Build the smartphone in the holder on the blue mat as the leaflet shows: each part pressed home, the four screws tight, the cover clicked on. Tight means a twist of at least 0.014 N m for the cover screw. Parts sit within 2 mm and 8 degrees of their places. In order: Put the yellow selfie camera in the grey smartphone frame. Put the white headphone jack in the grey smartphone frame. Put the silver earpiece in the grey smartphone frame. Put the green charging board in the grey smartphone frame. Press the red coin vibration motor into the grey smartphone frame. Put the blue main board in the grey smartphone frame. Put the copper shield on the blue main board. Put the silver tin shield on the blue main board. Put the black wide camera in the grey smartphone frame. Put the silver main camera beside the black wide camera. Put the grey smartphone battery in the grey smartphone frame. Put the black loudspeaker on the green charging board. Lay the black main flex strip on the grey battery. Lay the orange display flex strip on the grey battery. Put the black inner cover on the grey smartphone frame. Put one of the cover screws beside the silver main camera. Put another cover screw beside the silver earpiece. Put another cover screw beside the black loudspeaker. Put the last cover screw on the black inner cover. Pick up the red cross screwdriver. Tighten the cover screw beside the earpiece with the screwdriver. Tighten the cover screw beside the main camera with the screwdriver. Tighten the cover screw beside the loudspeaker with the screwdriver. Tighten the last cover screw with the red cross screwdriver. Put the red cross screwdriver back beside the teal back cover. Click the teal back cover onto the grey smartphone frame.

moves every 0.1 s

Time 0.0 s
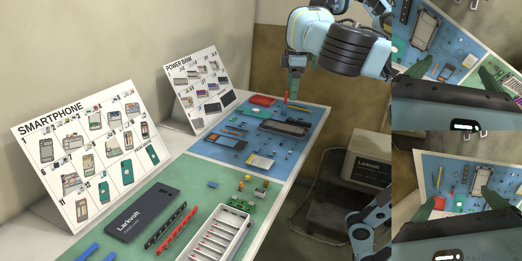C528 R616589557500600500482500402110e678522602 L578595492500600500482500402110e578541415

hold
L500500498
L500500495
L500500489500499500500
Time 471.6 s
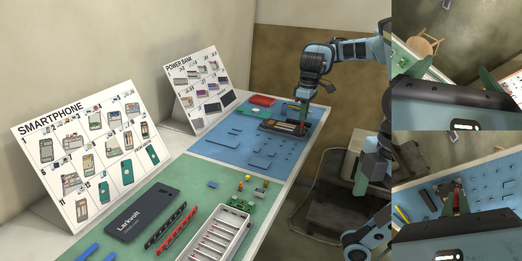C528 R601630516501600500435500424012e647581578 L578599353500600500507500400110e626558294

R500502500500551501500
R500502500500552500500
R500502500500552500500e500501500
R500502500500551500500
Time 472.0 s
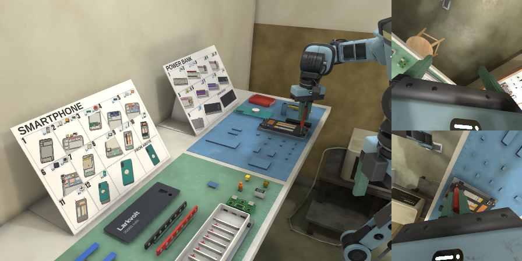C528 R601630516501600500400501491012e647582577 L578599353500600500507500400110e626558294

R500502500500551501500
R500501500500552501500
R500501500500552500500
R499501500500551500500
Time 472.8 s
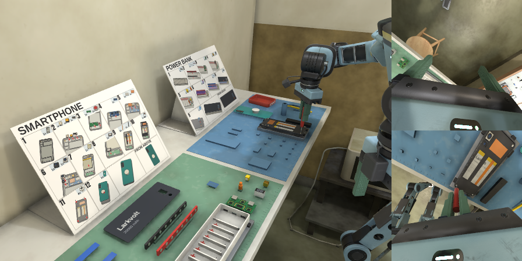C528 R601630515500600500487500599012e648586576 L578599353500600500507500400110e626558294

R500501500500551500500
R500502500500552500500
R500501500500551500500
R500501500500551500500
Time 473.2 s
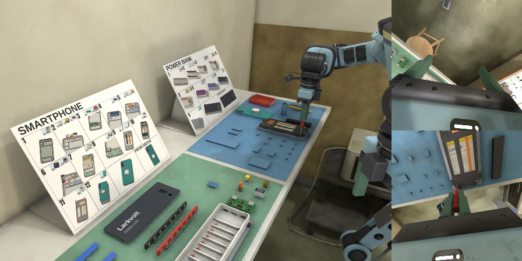C528 R601630515500600500560500580012e648588576 L578599353500600500507500400110e626558294

R500501500500551500500
R500501500500551500500
R499501500500550500500e499504498
R499501500500550500500
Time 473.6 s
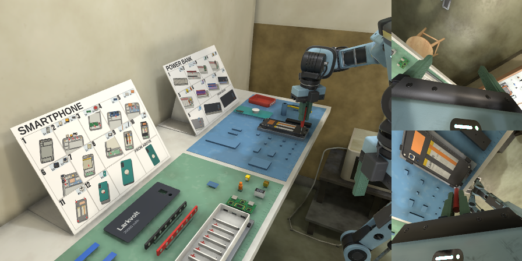C528 R601630515500600500599500516012e648590575 L578599353500600500507500400110e626558294

R499501500500547500500
R500501500500529500500
R500501500500511500500
hold
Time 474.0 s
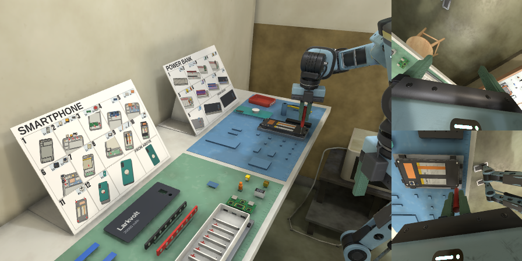C528 R601630515500600500596500470012e648592574 L578599353500600500507500400110e626558294

hold
R500500501
R500498501
hold
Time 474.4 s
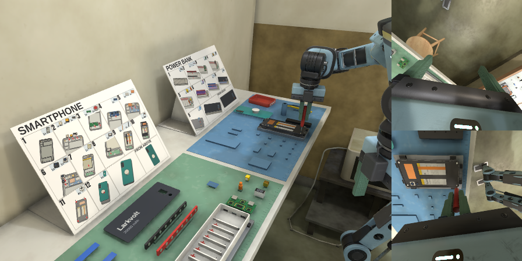C528 R601630515500600499596500470012e648592574 L578599353500600500507500400110e626558294

R500499500500496500500
R500499499500478500500
R500499499500459500500
R500500500500451500500
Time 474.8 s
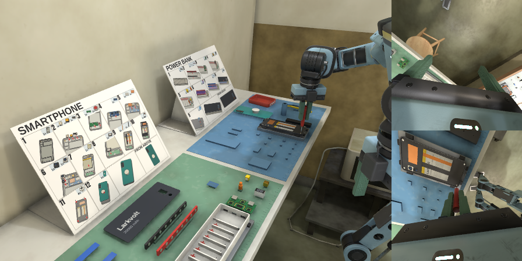C528 R601630515500600500599500512012e648591574 L578599353500600500507500400110e626558294

R500500500500450500500
R500500500500449500500
R500500500500449500500
R500500501500449500500e500491503
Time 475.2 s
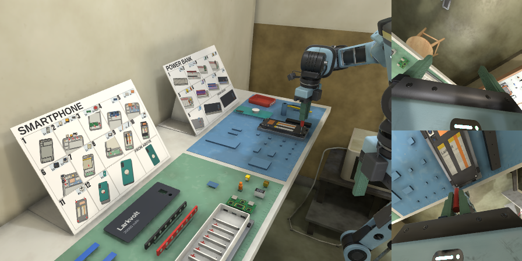C528 R601630515501600500564500577012e647589575 L578599353500600500507500400110e626558294

R500500501500450500500
R500499501500449501500
R500500500500449500500
R500500500500450500500
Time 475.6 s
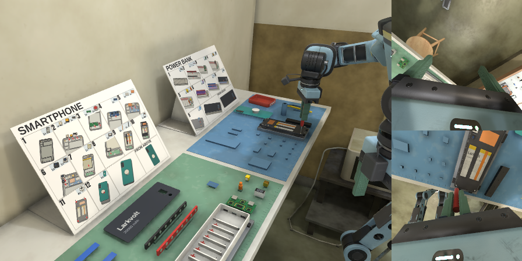C528 R601630515500600500492500600012e647586576 L578599353500600500507500400110e626558294

R500500500500449500500
R500500500500449500500
R500500500500450500500
R500500500499449500500
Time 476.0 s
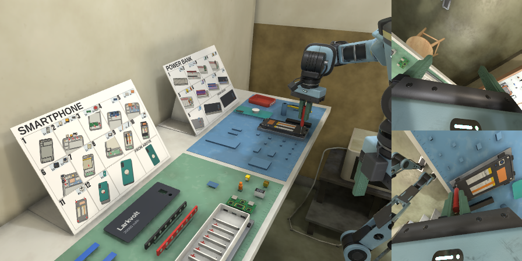C528 R601630516500600500426500567012e647585577 L578599353500600500507500400110e626558294

R500500500499449500500
R500500501500449500500e498494502
R499500500500449500500
R500500500500449500500
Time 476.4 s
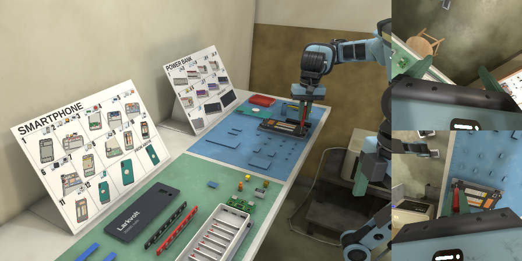C528 R601630516500600500400500496012e647583577 L578599353500600500507500400110e626559294

R500500500500449500500
R500500500500449500500
R499500500500449500500
R499500500500449500500
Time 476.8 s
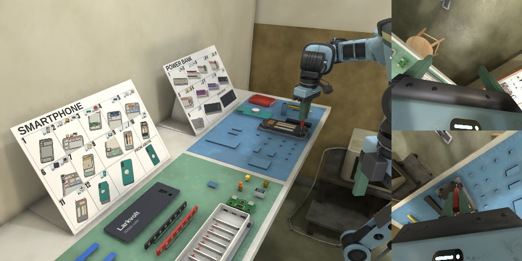C528 R601630516500600500431500427012e647582578 L578599353500600500507500400110e626558294

R500500500500449500500e498494501
R500500500500449500500
R500499500500449500500
R501500499500450500500
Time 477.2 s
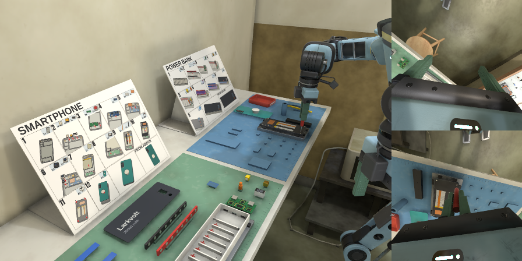C528 R601630515500600500501500400012e646580578 L578599353500600500507500400110e626559294

R501500499500450500500
R500500500500449500500
R500500500500452500500
R500500500500471500500
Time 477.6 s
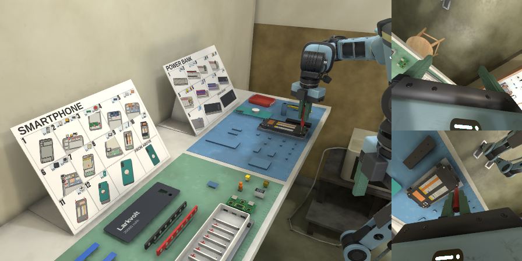C528 R601630515500600500566500425012e646579578 L578599353500600500507500400110e626559294

R500500500500490500500
hold
hold
R500501500
R500502500
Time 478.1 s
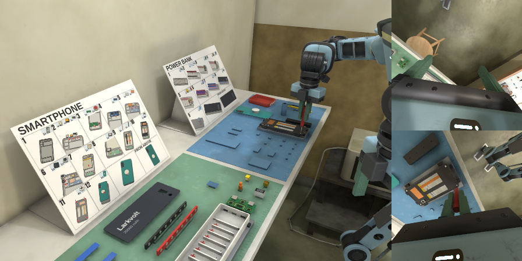C528 R601630515500600500568500427012e646579578 L578599353500600500507500400110e626558294

R500502500
R500502500500503500500
R500501500500521500500
R499501500500540500500e500500500
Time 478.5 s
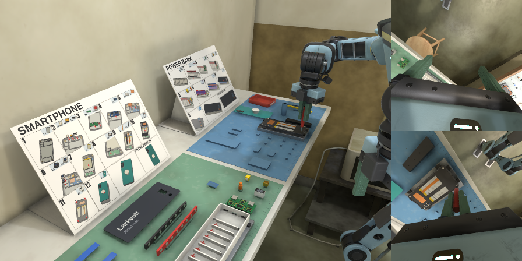C528 R601630515500600500552500414012e646580578 L578599353500600500507500400110e626558294

R499501500500549500500
R499501500500552500500
R500501500500551500500
R500501500500550500500
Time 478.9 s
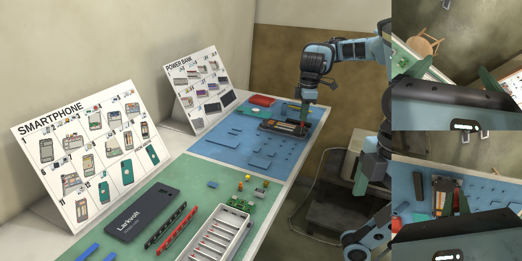C528 R601630515500600500478500403012e646580578 L578599353500600500507500400110e626558294

R500501500500551501500
R499501500500551501500
R499501500500551500500
R500501501500551500500e502500500
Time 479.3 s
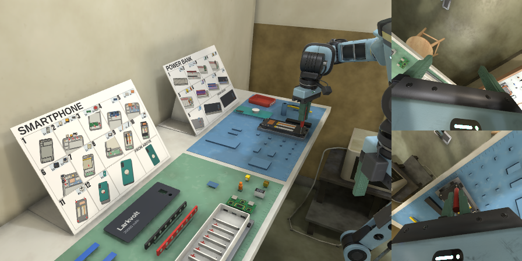C528 R601630516500600500416500445012e646582577 L578599353500600500507500400110e626558294

R500501501500551500500
R500501501500552500500
R501501500500551500500
R501502500500550500500
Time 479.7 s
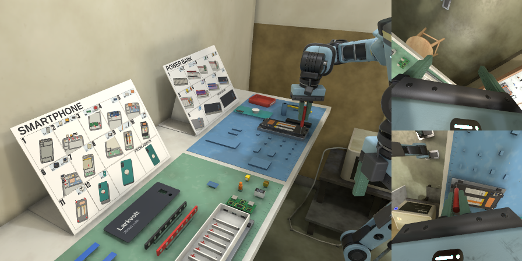C528 R601630516500600500402500519012e647583577 L578599353500600500507500400110e626558294

R500502500500551500500
R500502499500551500500
R500502499500551500500
R500502499500550500500e500502499
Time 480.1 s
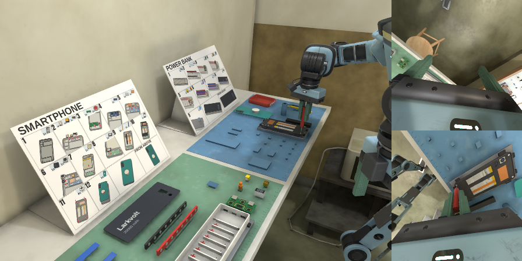C528 R601630516501600500442500582012e647585577 L578599353500600500507500400110e626558294

R500502499500551501500
R500502499500551501500
R500502500500551500500
R500502500500552500500
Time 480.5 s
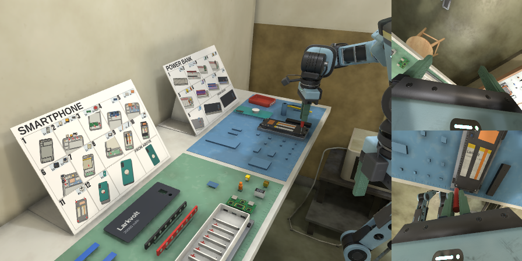C528 R602630515500600500515500599012e648587576 L578599353500600500507500400110e626558294

R500502500500551500500
R500502500500551500500
R499502500500551500500
R499502500500551500500e500505498
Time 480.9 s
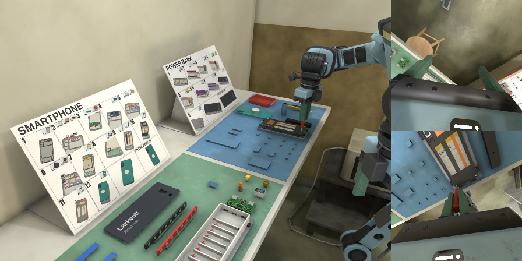C528 R601631515500600500580500560012e648590575 L578599353500600500507500400110e626558294

R499502500500551500500
R500502500501551500500
R500502501501551500500
R499501501500547500500
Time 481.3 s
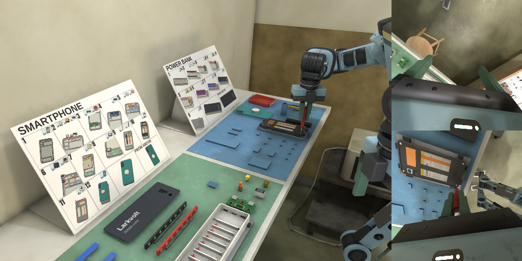C528 R601630515500600500599500488012e648592574 L578599353500600500507500400110e626558294

R499501501500529500500
hold
hold
R500501501500500500500
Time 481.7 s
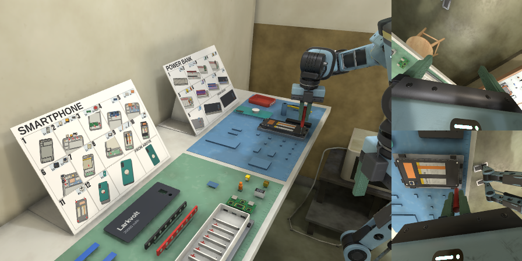C528 R601630515500600499596500471012e648593573 L578599353500600500507500400110e626558294

hold
hold
R500500500
R500498500
hold
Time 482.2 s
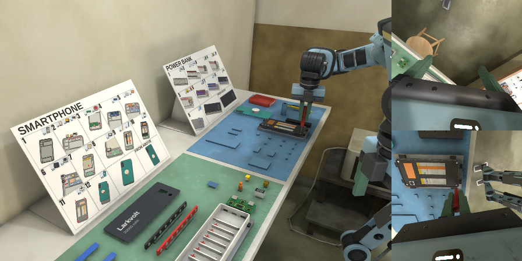C528 R601630515500600499596500471012e648593574 L578599353500600500507500400110e626558294

R500499500500496500500
R500499500500479500500
R500499500500460500500
R500500500500451500500e499491504
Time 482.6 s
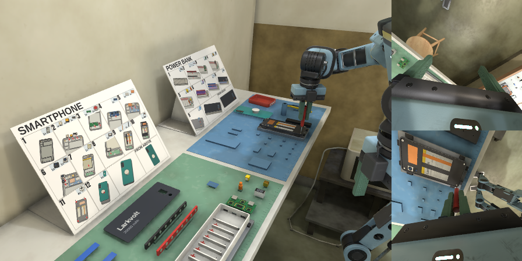C528 R601630515500600500599500511012e648592574 L578599353500600500507500400110e626558294

R501500500500449500500
R501500501500449500500
R500500500500450500500
R500500500500449501500
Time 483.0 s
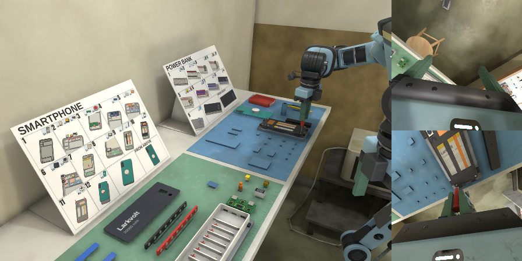C528 R601630515500600500564500577012e647589575 L578599353500600500507500400110e626558294

R500500500500449500500
R500500500500450500500
R500500500500450500500
R500500500500449500500
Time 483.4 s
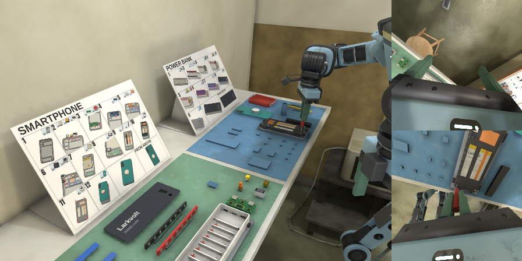C528 R601630515500600500492500600012e647587576 L578599353500600500507500400110e626558294

R500500500499449500500
R500500501499450500500e500492503
R500500501500450500500
R500500500500450500500
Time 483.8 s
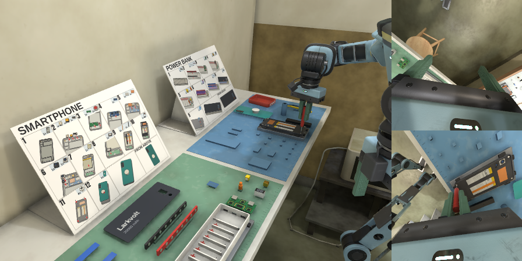C528 R601630516500600500426500567012e647585577 L578599353500600500507500400110e626559294

R499499500500449500500
R499500500500449500500
R500500500500449500500
R500500500500449500500
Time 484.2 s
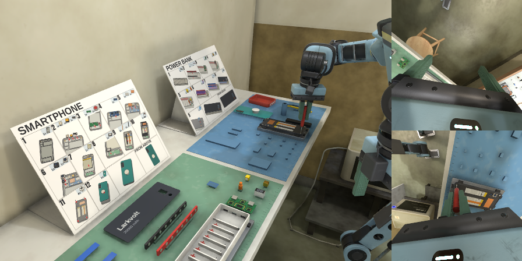C528 R601630516500600500400500497012e647583577 L578599353500600500507500400110e626558294

R499500500500449500500e499494501
R499500500500449500500
R500500500500450500500
R500500500500450500500
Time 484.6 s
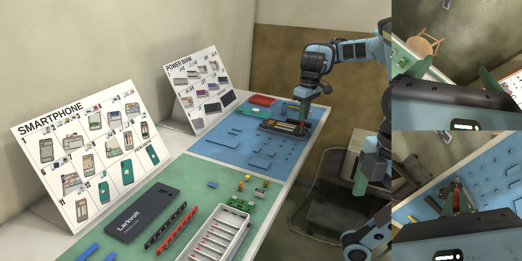C528 R601630516500600500430500428012e647582577 L578599353500600500507500400110e626558294

R500500500500449500500
R500500500500449500500
R499500500500449500500
R499499500500449500500
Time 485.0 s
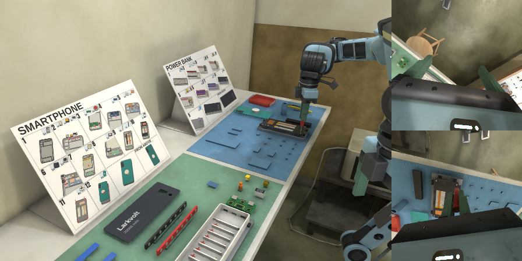C528 R601630515500600500500500400012e646581578 L578599353500600500507500400110e626558294

R500500500500449500500
R501500500500450500500
R501500500500453500500e498494501
R500500500500470500500
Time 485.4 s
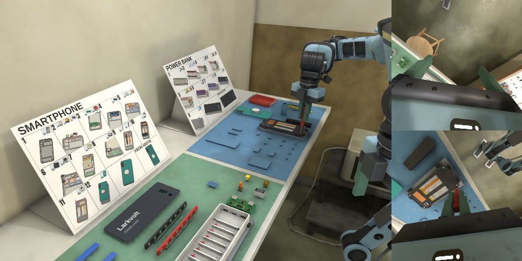C528 R601630515500600500564500423012e646579578 L578599353500600500507500400110e626558294

R500500500500489500500
hold
R500500500
hold
R500501500
R500502500
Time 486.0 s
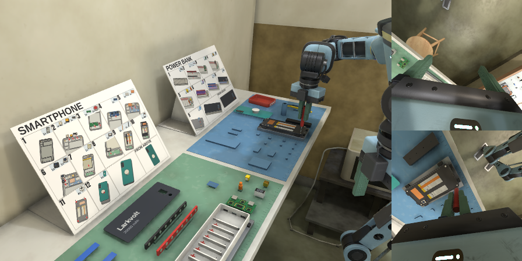C528 R601630515500600500567500426012e646579578 L578599353500600500507500400110e626558294

R500503500
R500502500500503500500
R500501500500521500500
R499501500500540500500
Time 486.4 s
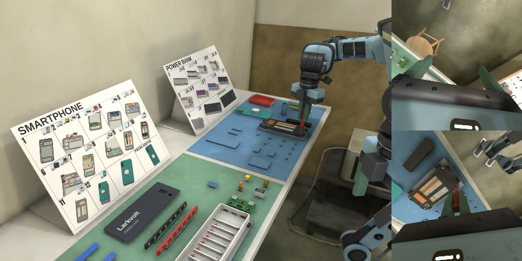C528 R601630515500600500550500413012e646579578 L578599353500600500507500400110e626558294

R499501500500550500500
R500501500500551500500
R500501501500551500500
R499501500500552500500
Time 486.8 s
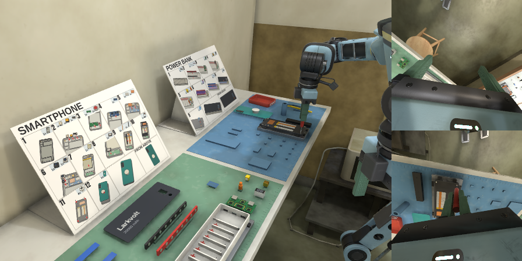C528 R601630516500600500477500403012e646581578 L578599353500600500507500400110e626558294

R499501500500552500500
R500501500500552500500
R500501500500551500500e502500500
R501501500500551501500
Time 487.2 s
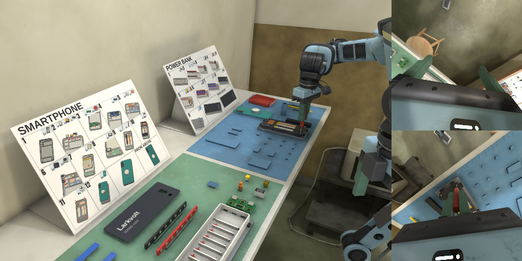C528 R601630516500600500415500447012e647582577 L578599353500600500507500400110e626558294

R501501500500551501500
R501501500500551500500
R500501499500551499500
R500501499500551499500
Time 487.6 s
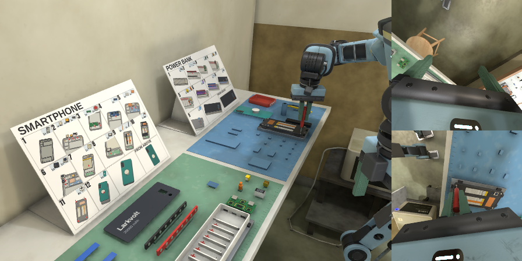C528 R601631516500600500402500521012e647584577 L578599353500600500507500400110e626558294

R500501500500551500500
R501501500500551501500
R501501500500550501500e501502500
R501501500500550500500
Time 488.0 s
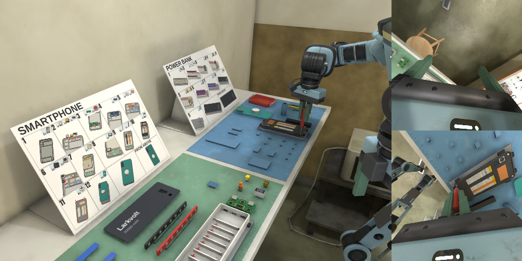C528 R601631516500600500444500583012e648585577 L578599353500600500507500400110e626558294

R500501499500551500500
R500501499500552500500
R500501500500552500500
R500501500500551500500
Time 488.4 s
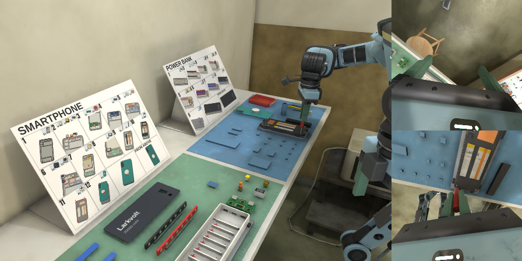C528 R601631515500600500517500599012e648588576 L578599353500600500507500400110e626558294

R500501499500551500500
R500501500500551500500e501503498
R500501500500550500500
R500501500500551500500
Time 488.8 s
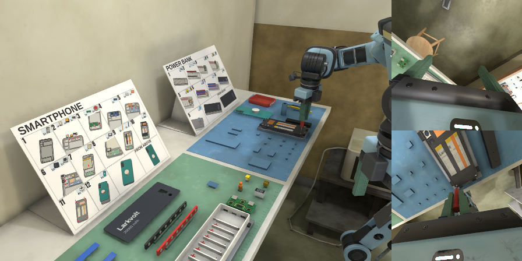C528 R601631515500600500581500559012e648590575 L578599353500600500507500400110e626558294

R500501500500551500500
R500501500500551500500
R500501500500551500500
R499501500500548500500e500505499
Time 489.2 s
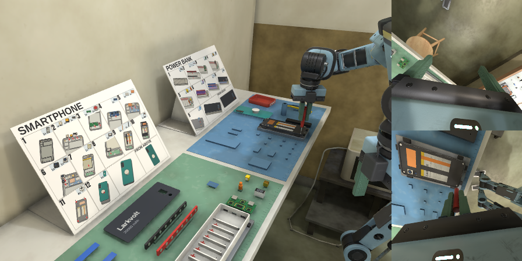C528 R601631515500600500599500487012e648593573 L578599353500600500507500400110e626558294

R499501500500529500500
R500501500500511500500
hold
hold
R500500500
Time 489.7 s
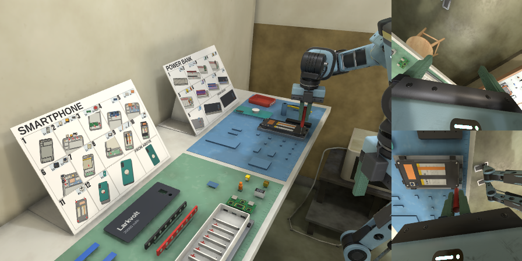C528 R601631515500600500595500469012e648593573 L578599353500600500507500400110e626558294

R500498500
hold
R499498501500496500500
R500499501500478500500
